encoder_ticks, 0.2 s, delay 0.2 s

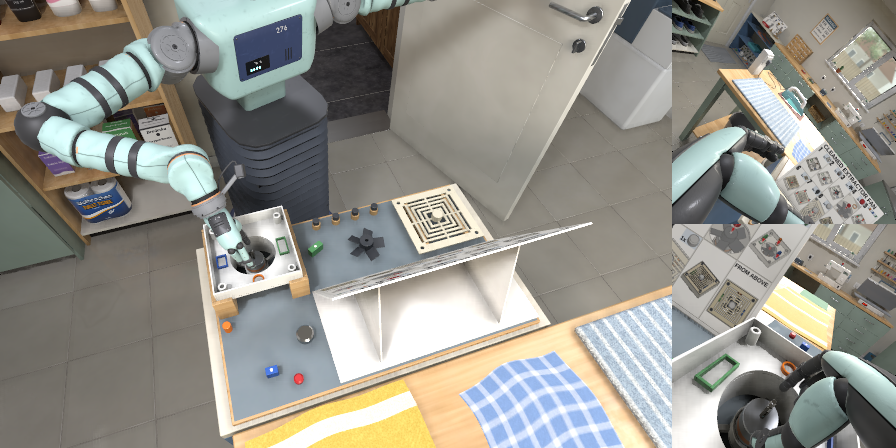R joints 54 87 -49 119 74 -65 98, 522 -307 943, 9 26 -96, 95 -30 1, 32, tips 14 9 105, 14 69 106, 5 37 60. L joints 20 84 36 93 -88 83 -121, 468 415 1278, 31 -95 -10, -86 -32 40, 81, tips 13 10 103, 18 -89 104, 3 -89 105. Torso joints 219. Base. Camera 984 -410 1630, -49 34 -80, 58 82 -1
2659,3037,1491,3400,2887,1308,3162,32,14,9,105,14,69,106,5,37,60,2270,3005,2454,3104,1051,2994,672,81,13,10,103,18,-89,104,3,-89,105,219,0,0,2048

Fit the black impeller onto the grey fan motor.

2745,3011,1509,3375,3000,1243,3132,31,13,10,105,13,69,106,5,36,62,2271,3005,2451,3103,1051,2993,671,81,13,10,103,18,-89,104,3,-89,105,219,0,0,2048
